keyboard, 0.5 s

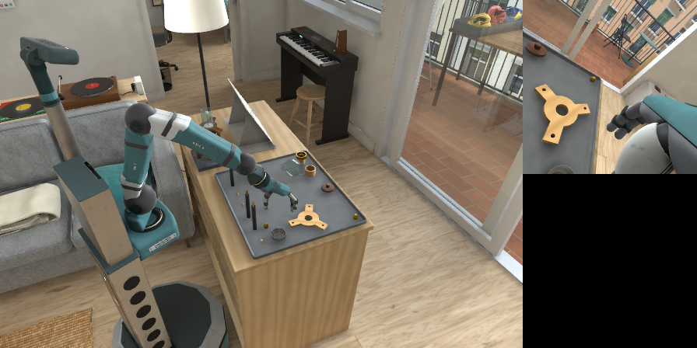R 34 928 991, 0 100 1, 100 0 -4, 80, tips 15 -1 124, 21 94 126, 4 95 126. Base. Camera 1094, -2 62 79, 100 4 0

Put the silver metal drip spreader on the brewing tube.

> d1 f86 s3 x1
